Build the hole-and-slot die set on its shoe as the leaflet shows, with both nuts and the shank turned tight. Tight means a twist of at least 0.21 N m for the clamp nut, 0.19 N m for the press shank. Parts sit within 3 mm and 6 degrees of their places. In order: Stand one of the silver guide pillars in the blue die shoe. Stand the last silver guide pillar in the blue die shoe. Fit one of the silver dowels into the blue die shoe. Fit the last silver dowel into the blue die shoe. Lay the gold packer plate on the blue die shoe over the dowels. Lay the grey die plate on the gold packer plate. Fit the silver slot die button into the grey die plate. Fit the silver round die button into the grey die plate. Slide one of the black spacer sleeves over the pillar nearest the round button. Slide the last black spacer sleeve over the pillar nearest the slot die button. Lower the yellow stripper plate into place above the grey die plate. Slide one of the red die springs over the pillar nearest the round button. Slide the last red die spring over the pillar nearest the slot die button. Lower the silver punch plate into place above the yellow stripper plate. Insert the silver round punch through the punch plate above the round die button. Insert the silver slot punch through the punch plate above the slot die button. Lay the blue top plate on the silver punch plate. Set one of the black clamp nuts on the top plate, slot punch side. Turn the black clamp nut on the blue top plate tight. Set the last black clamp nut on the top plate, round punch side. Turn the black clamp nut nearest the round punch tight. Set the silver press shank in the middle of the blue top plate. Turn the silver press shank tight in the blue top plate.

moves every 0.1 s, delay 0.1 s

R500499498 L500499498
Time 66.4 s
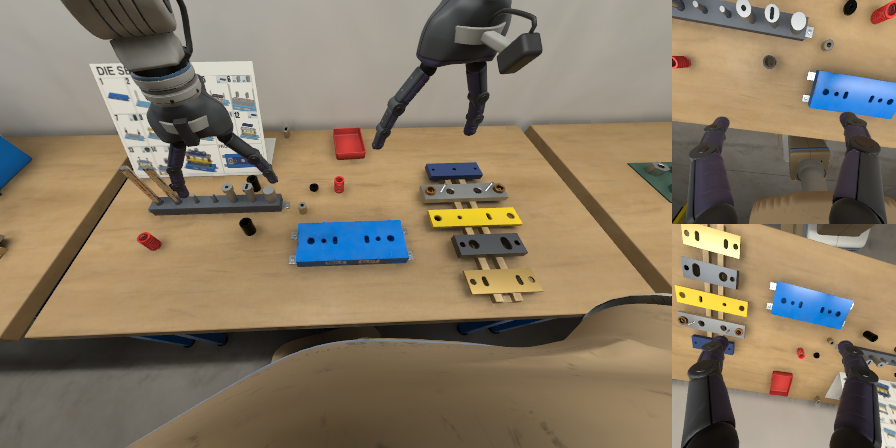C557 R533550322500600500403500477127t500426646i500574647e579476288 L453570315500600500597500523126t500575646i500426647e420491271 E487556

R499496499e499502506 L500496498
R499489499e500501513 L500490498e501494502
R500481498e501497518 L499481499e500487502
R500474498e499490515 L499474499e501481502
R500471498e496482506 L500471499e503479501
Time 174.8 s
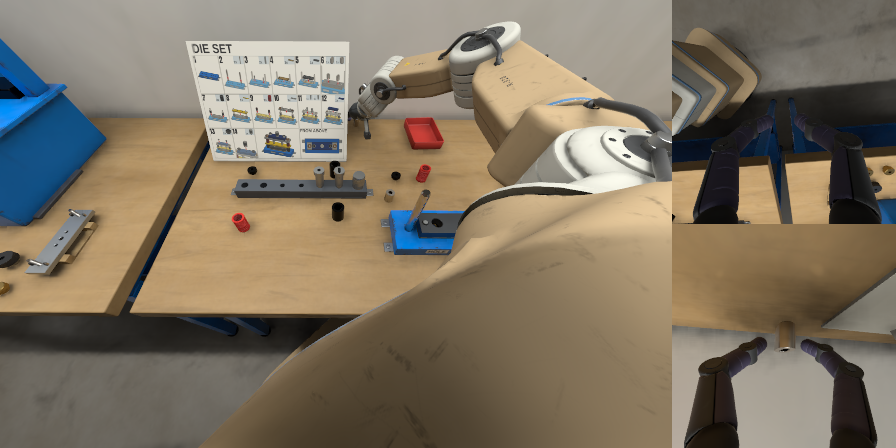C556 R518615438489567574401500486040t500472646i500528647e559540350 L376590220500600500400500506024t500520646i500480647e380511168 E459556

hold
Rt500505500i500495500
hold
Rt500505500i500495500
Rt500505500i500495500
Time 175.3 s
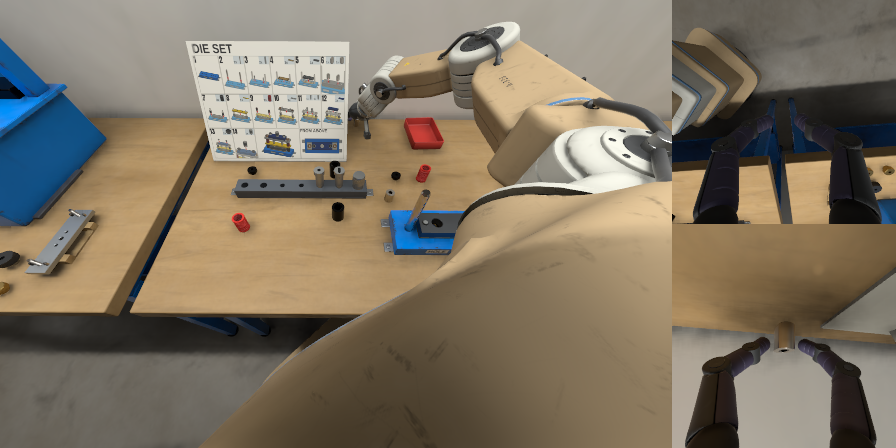C556 R518615438489567573401500485032t500476646i500524647e559540350 L376590220500600500400500506024t500520646i500480647e380511168 E459556

Rt500505500i500495500
Rt500505500i500495500
Rt500505500i500495500
Rt500506500i500495500
Rt500503499i500497499
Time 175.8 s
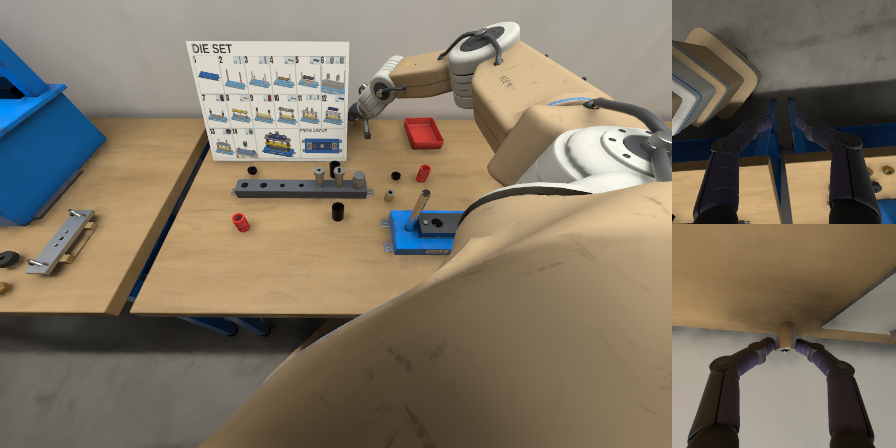C556 R518615438489567573401500485019t500482647i500518647e559540350 L376590220500600500400500506024t500520646i500480647e380511168 E459556

Rt500507496i500489495
Rt500512494i500481492
Rt500514494i500479491
Ri500481492
hold
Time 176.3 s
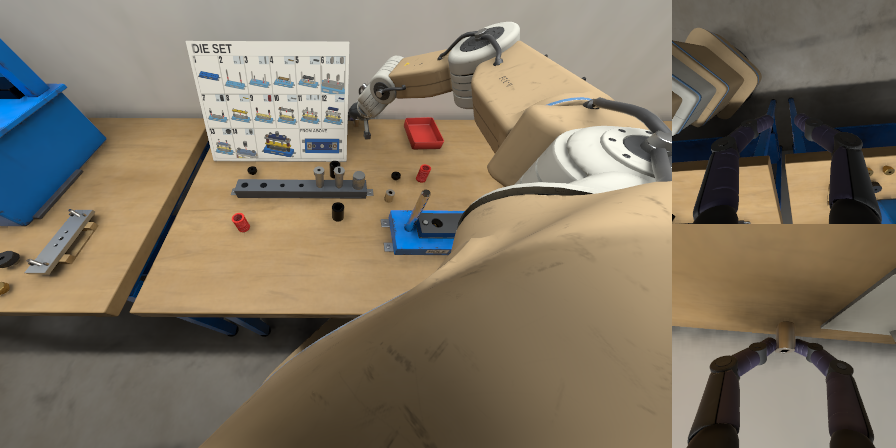C556 R518615438489567573401500485016t500484646i500516646e559540350 L376590220500600500400500506024t500520646i500480647e380511168 E459556

Rt500514494
hold
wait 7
R501495498
R502492498
R503490499
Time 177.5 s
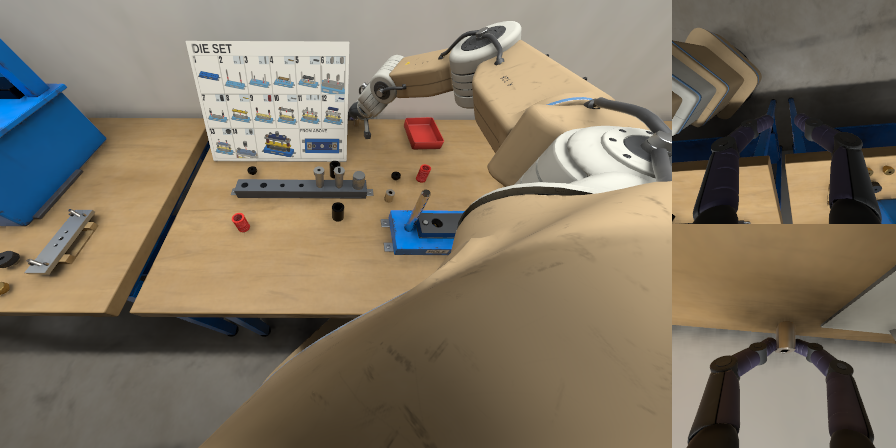C556 R518614438489567573401500485016t500484646i500516646e559540350 L376590220500600500400500506024t500520646i500480647e380511168 E459556

R503492499
R502494499
hold
hold
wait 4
R504494493
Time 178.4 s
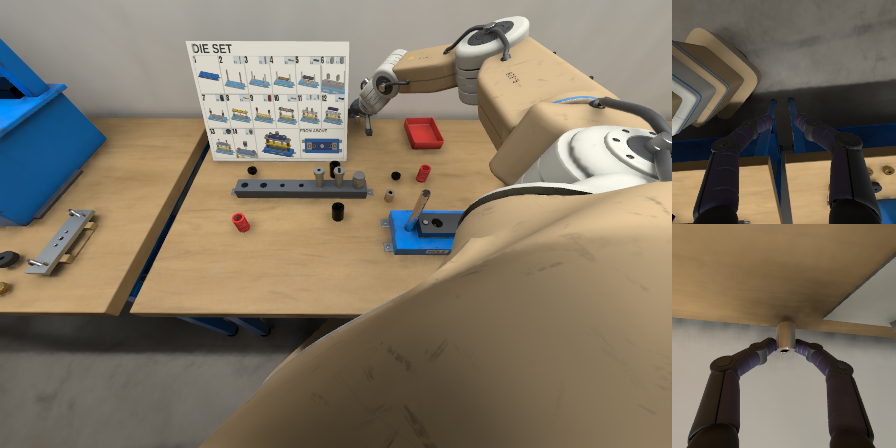C556 R519612438489567573401500485016t500484646i500516646e561539350 L376590220500600500400500506024t500520646i500480647e380511168 E459556

R509489486500499500500
R514484479500498500500
R517482475500498500500e532487493
R516481471500498500500
R514481467500498500500
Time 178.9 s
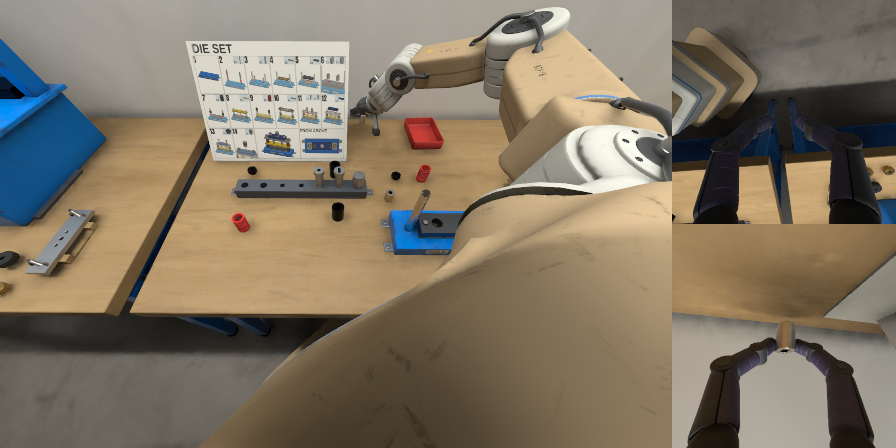C556 R523607431488567573401500483016t500484646i500516646e572535348 L376590220500600500400500506024t500520646i500480647e380511168 E459556

R509481460
R505481453500499500500
R502481453500499500500
R501484459
R501488471499499500500
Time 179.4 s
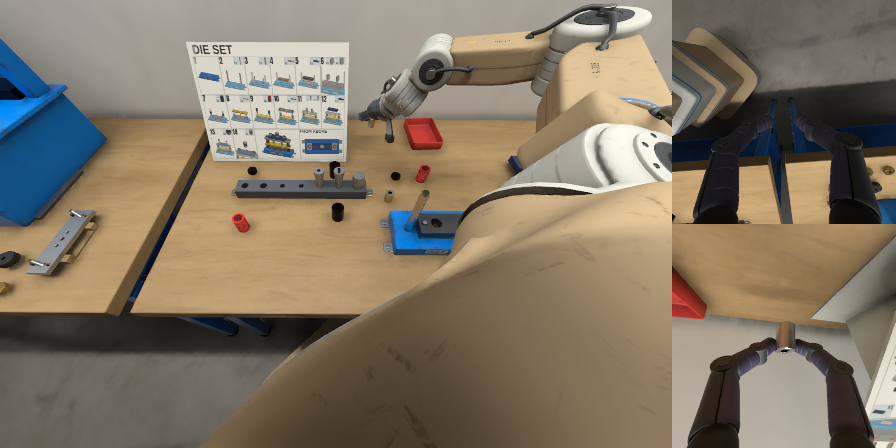C556 R527597409485566573402500481016t500484646i500516646e589533340 L376590220500600500400500506024t500520646i500480647e380512169 E459556

R501493481
R501496491
hold
R500498498
hold
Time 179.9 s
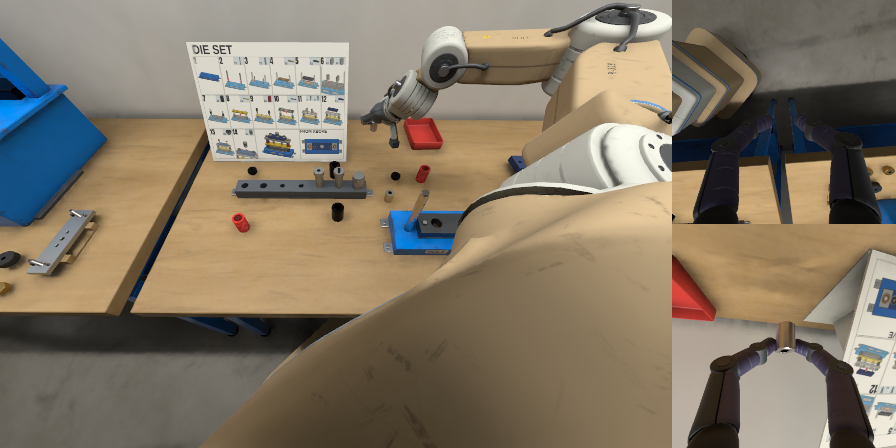C556 R528595402485567573402500480016t500484646i500516646e591532339 L376590220500600500400500506024t500520646i500480647e380512169 E459556

hold
hold
R500494499e498498501 L500495499e500496502
R500487499e499495501 L500488499e500489501
R501479499e500491500 L500479499e500481501
R501473499e499487500 L501474499e501476502
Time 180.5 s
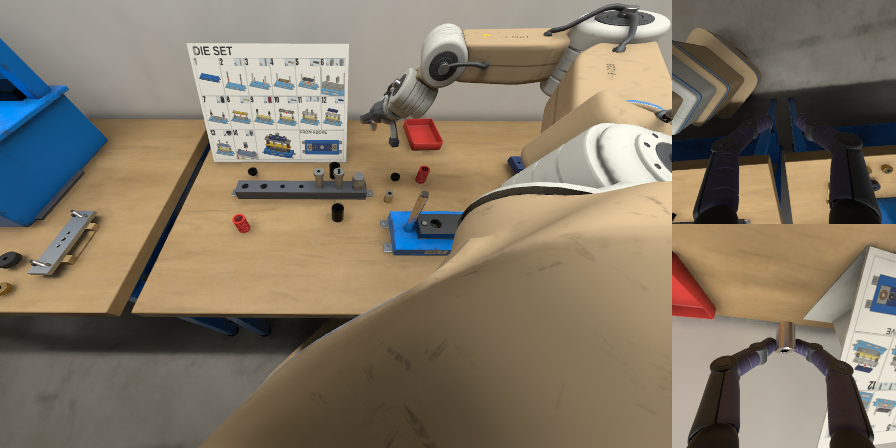C556 R527594402485567573402500480016t500484646i500516646e591533339 L376590220500600500400500506024t500520646i500480647e380511168 E459556

R501472499e499485500 L501473499e501477502
R500475499e498485501 L500475499e501478502
R500477499e498485501 L500478499e500479502
R500478499e498485501 L500480499e500479502
R500478499e498484500 L501479499e500480502
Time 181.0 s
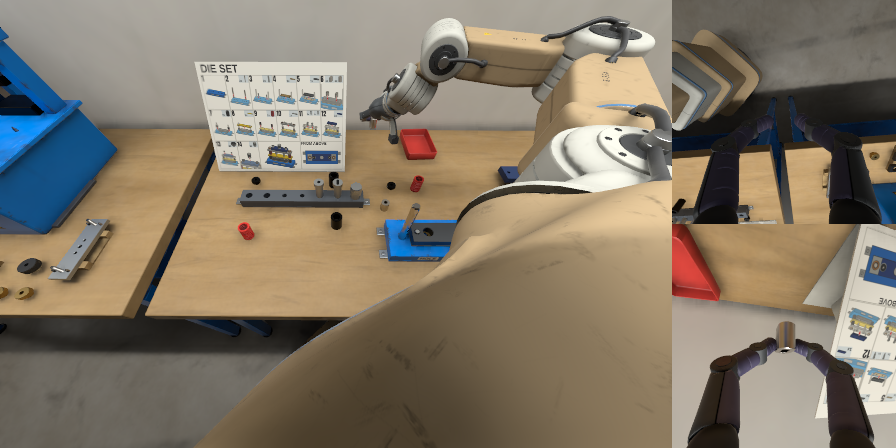C556 R527593403485567573402500480016t500484646i500516646e590537340 L375588221500600500400500506024t500520646i500480647e380511169 E459556

R500479499e498486501 L501480498e500481502
R500479499e498486500 L501479499e500480502
R501480498e499487500 L500480499e500480502
R501481498e499488500 L500482499e499481502
R500487499e499491500 L500488498e499484502
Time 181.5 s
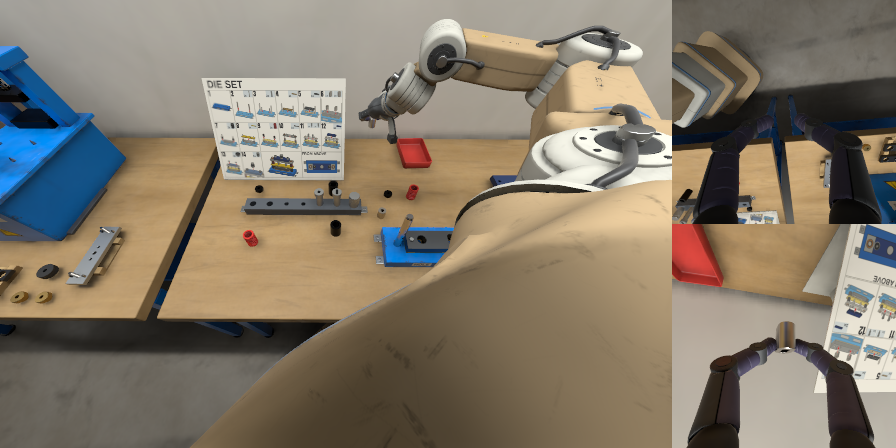C556 R526593404485567573402500480016t500484646i500516646e590539340 L375588222500600500400500506024t500520646i500480647e380511170 E459556

R500494499e499497500
L501499499
hold
hold
hold
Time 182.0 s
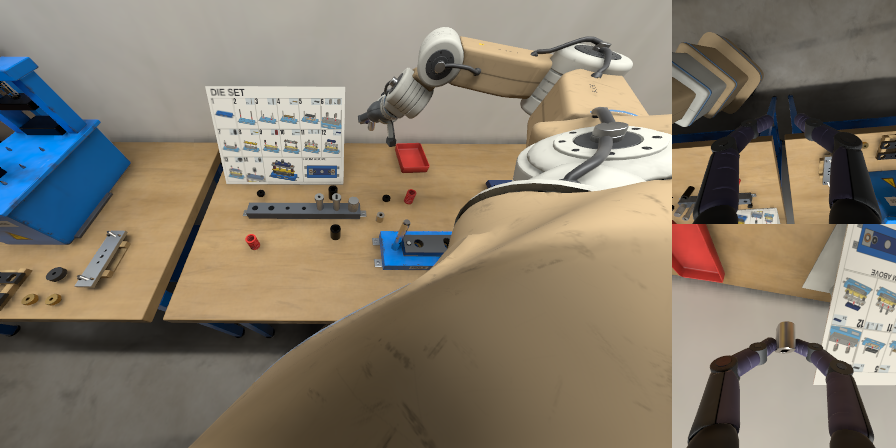C556 R526595404485567573402500480016t500484646i500516646e590542340 L375590222500600500400500506024t500520646i500480647e379511170 E459556

B499498498
B495490491
B489479480
B482469469
B478462461
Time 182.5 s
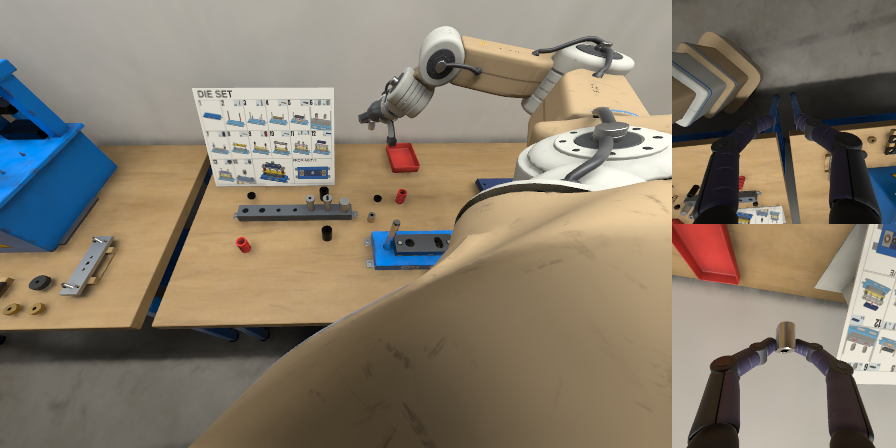C556 R527594404485567573402500480016t500484646i500516646e589542341 L375591222500600500400500506024t500520646i500480647e380511169 E459556

B475456456
B474453454
B475456456
B478462462
B482468469
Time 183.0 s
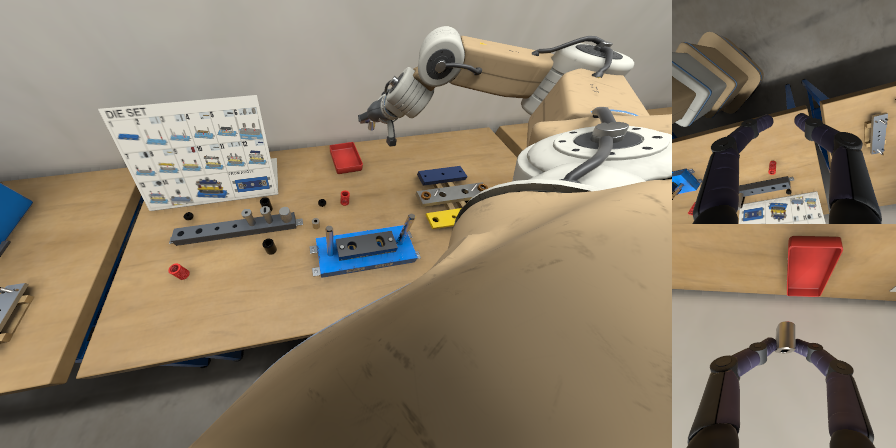C557 R526595403485567573402500480016t500484646i500516646e585542340 L374590222500600500400500506024t500520646i500480647e377511167 E459556

B489480480
B495490490
B497490491
B495480482
B491468471
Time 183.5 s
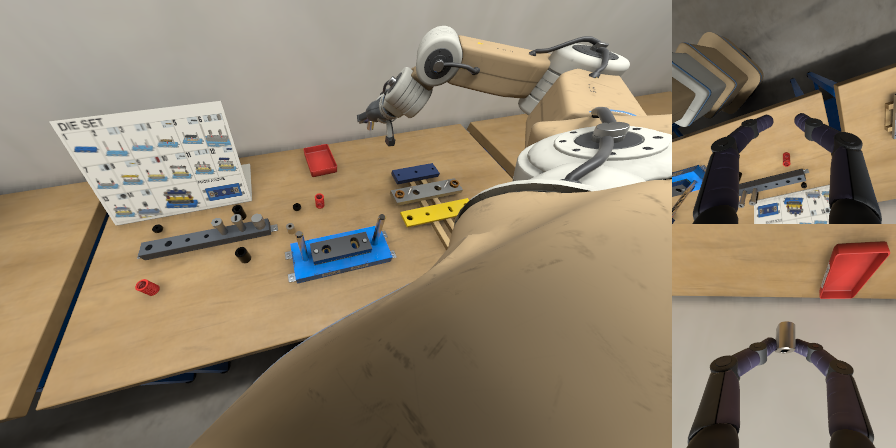C556 R526594404485567573402500480016t500484646i500516646e589542341 L374591222500600500400500505024t500521646i500480647e380512170 E459556

B488458462
B486451455
B486449453
B486451454
B487457460
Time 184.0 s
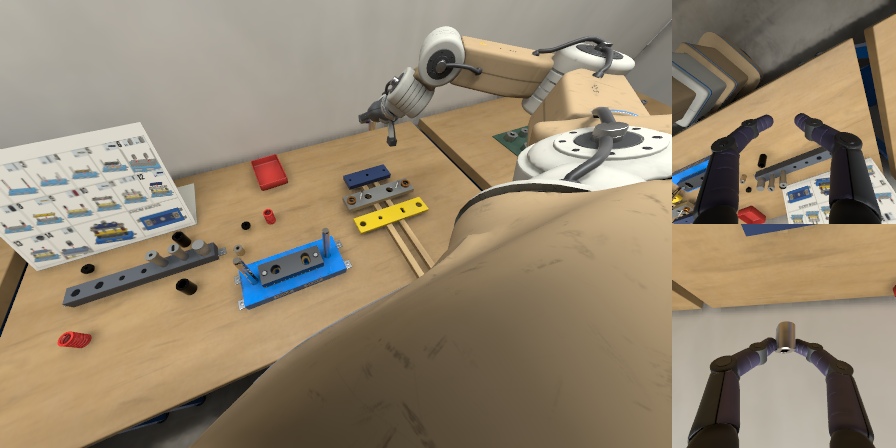C557 R526595403485567573402500480016t500484646i500516646e585542339 L374590222500600500400500506024t500520646i500480647e378511166 E459556

B490465468
B494477479
hold
hold
hold
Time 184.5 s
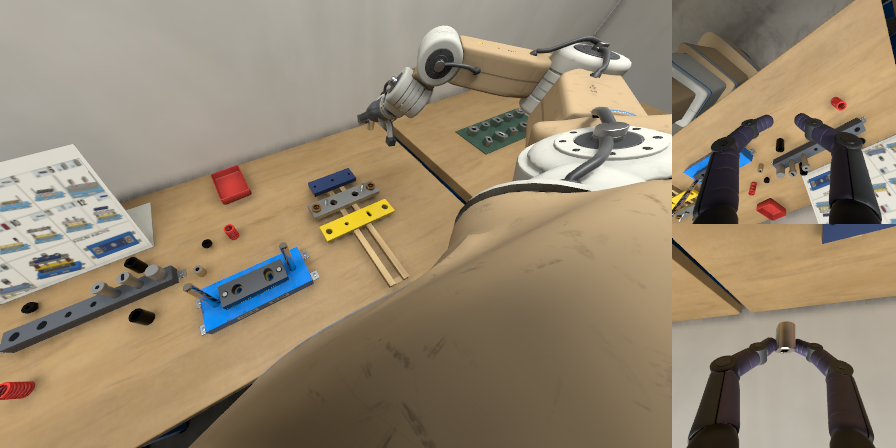C557 R525595403485567573402500480016t500484646i500516646e588542339 L374590221500600500400500506024t500520646i500480647e378512169 E459556

hold
hold
hold
hold
hold
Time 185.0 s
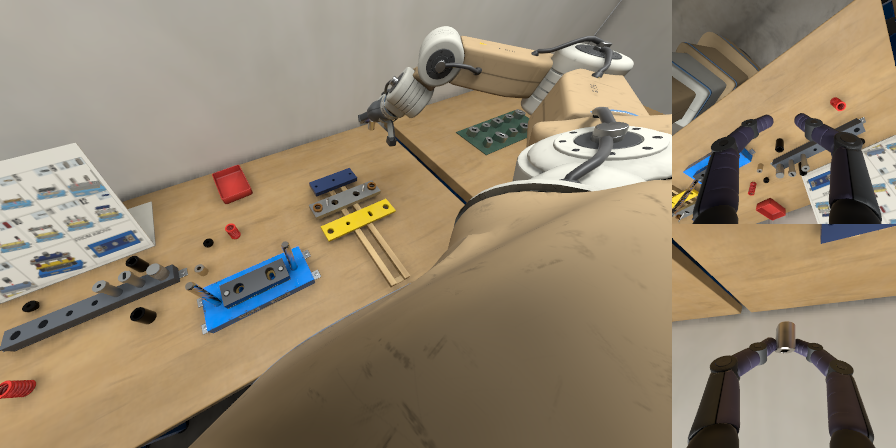C556 R526595404485567573402500480016t500484646i500516646e590542340 L375590222500600500400500506024t500520646i500480647e379511170 E459556

E503500
E522500
E552500
E585500
E605500
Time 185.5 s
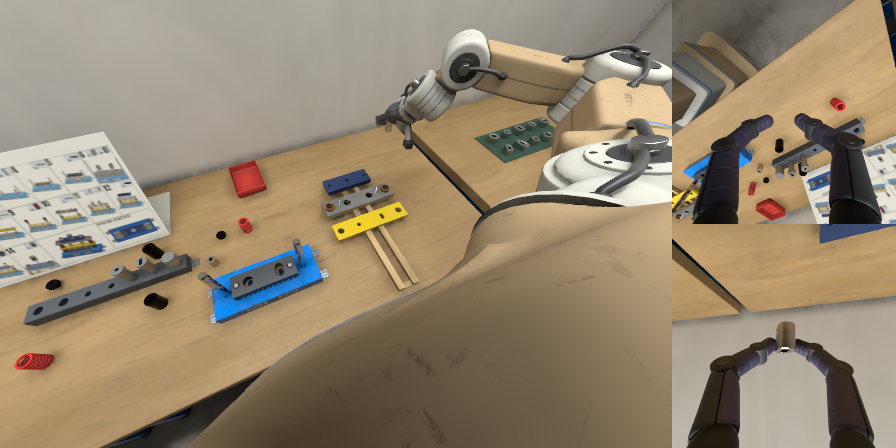C556 R545595400493567574400500491016t500484646i500516646e601542329 L374590236500600500401500517024t500520646i500480647e373511184 E465556

E606500
E584500
hold
hold
hold
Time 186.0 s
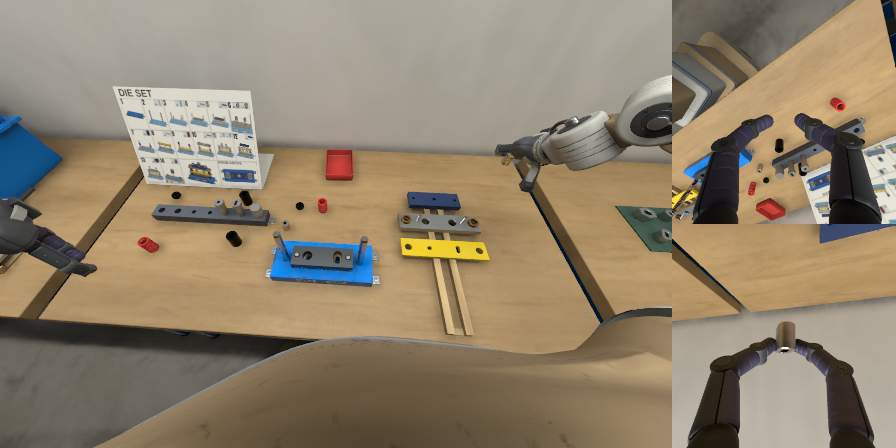C556 R614595363526567569406500535016t500484646i500516646e634542275 L389590290500600500419500558024t500520646i500480647e366511244 E491556

hold
hold
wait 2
R492501497500498500500
R483506495500496500500
R470512492500493500500
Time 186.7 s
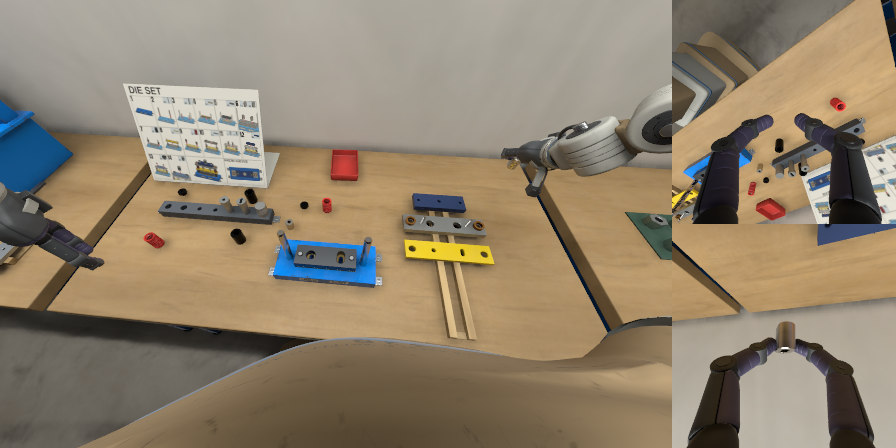C556 R614596362525567570406500534016t500484646i500516646e635542274 L390590291500600500419500559024t500520646i500480647e366511245 E491556

R459516490500490500500
R452519489500488500500
R452520488500488500500
R451520488500489500500
R450521488500488500500
